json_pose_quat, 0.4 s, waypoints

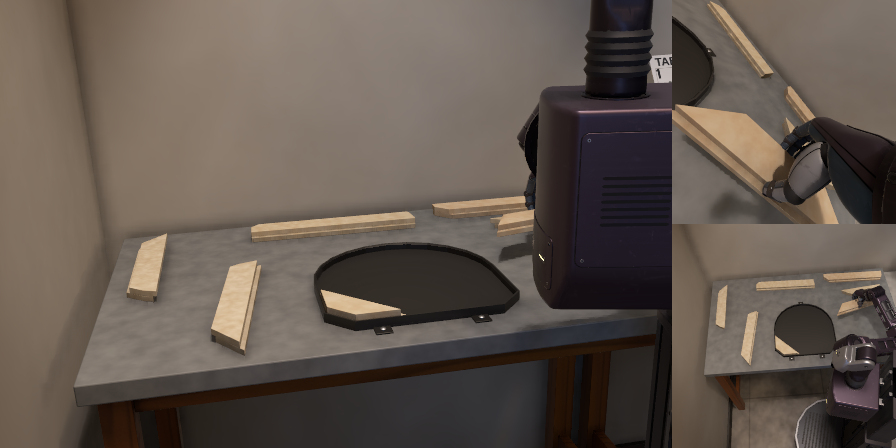R 19 -593 76, 1 2 -100, 53 -85 -1, 43, tips 13 12 105, 17 68 105, 4 68 105, -11 68 102, -23 63 92. Base. Camera 253 804 527, 12 -94 -32, -99 -11 -5
{"arm": {"position": [0.019, -0.593, 0.076], "rotation": [0.007, -0.961, -0.277, -0.007], "gripper": 0.043, "thumb": [0.013, 0.012, 0.105], "index": [0.017, 0.068, 0.105], "middle": [0.004, 0.068, 0.105], "ring": [-0.011, 0.068, 0.102], "little": [-0.023, 0.063, 0.092]}, "base": [0.000, 0.000, 0.000]}

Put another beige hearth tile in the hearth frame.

{"arm": {"position": [0.087, -0.533, 0.078], "rotation": [0.014, -0.873, -0.488, -0.025], "gripper": 0.028, "thumb": [0.014, 0.049, 0.092], "index": [0.017, 0.046, 0.101], "middle": [0.004, 0.056, 0.102], "ring": [-0.011, 0.063, 0.101]}}
